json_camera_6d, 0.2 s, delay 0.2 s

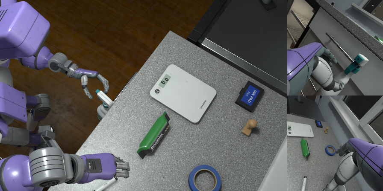R -111 196 950, -5 39 92, 98 -16 12, 96, tips 15 -12 123, 21 106 124, 4 106 125, -13 107 122. L -197 -9 1561, 41 91 -6, -90 39 -20, 54, tips 15 -13 125, 21 -82 126, 4 -82 126, -12 -81 122. Camera 1591, 5 -39 -92
{"right": {"position": [-0.111, 0.196, 0.950], "rotation": [-0.196, -0.906, 0.375, 0.980, -0.163, 0.118], "gripper": 0.096, "thumb": [0.015, -0.012, 0.123], "index": [0.021, 0.106, 0.124], "middle": [0.004, 0.106, 0.125], "ring": [-0.013, 0.107, 0.122]}, "left": {"position": [-0.197, -0.009, 1.561], "rotation": [0.155, -0.136, -0.978, -0.900, 0.388, -0.197], "gripper": 0.054, "thumb": [0.015, -0.013, 0.125], "index": [0.021, -0.082, 0.126], "middle": [0.004, -0.082, 0.126], "ring": [-0.012, -0.081, 0.122]}}

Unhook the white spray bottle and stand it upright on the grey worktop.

{"right": {"position": [-0.110, 0.196, 0.950], "rotation": [-0.196, -0.906, 0.375, 0.980, -0.163, 0.118], "gripper": 0.096, "thumb": [0.015, -0.012, 0.123], "index": [0.021, 0.106, 0.124], "middle": [0.004, 0.106, 0.125], "ring": [-0.013, 0.107, 0.122]}, "left": {"position": [-0.200, 0.026, 1.601], "rotation": [0.147, -0.262, -0.954, -0.773, 0.571, -0.276], "gripper": 0.090, "thumb": [0.015, 0.005, 0.125], "index": [0.021, -0.099, 0.126], "middle": [0.004, -0.099, 0.126], "ring": [-0.012, -0.100, 0.121]}}
